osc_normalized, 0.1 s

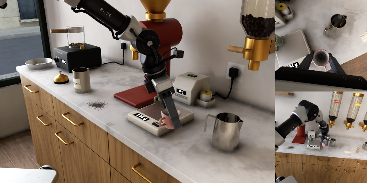R 703 132 85, 33 9 -94, 25 -97 -1, 62. Camera 648 -612 479, -7 92 -37, 100 7 -1

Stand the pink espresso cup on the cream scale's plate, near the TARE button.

[-0.008, 0.131, 0.009, 0.000, 0.000, 0.000, 0.13]
